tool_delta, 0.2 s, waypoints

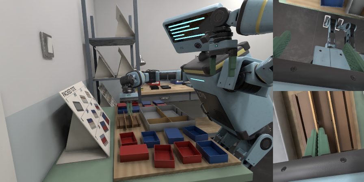R -52 283 911, 5 90 -42, -99 0 -13, 2. L 340 48 645, 0 100 0, -9 0 100, 110. Base. Camera 344, -1 16 99, 100 5 0

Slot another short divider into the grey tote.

R509499482500500500498 L500500500 B500500500
